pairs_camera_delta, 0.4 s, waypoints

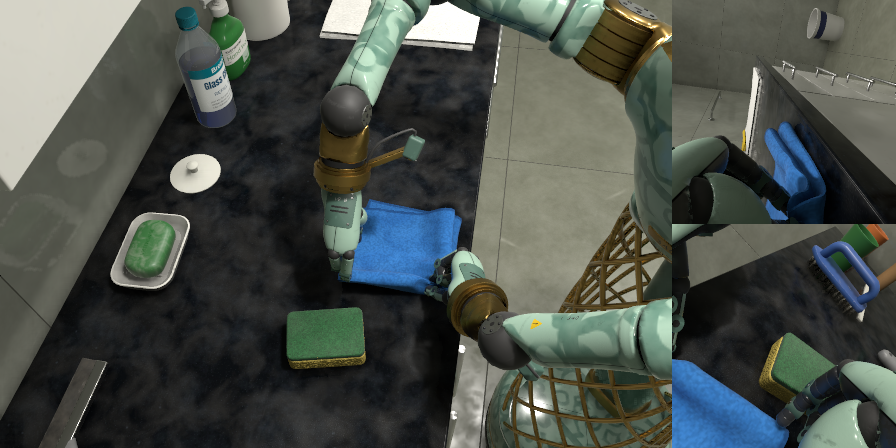R 20 41 800, 12 44 89, -25 88 -41, 26, tips 12 13 105, 13 66 106, 5 37 62. L 125 80 798, -43 27 86, -25 88 -40, 0, tips 11 -34 104, 14 -49 106, 6 -38 53. Camera 724, -7 -59 -81

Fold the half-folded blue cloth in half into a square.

R: position x=-20 y=-25 z=-13 rotation rx=-4.6 ry=-7.0 rz=-4.5 grip=-1 thumb thumb_x=+0 thumb_y=+0 thumb_z=+0 index index_x=+0 index_y=+0 index_z=+0 middle middle_x=+0 middle_y=-1 middle_z=+0 | L: position x=+0 y=+0 z=-1 grip=+1 thumb thumb_x=+2 thumb_y=-9 thumb_z=-3 index index_x=+1 index_y=+9 index_z=-3 middle middle_x=+0 middle_y=+0 middle_z=+0
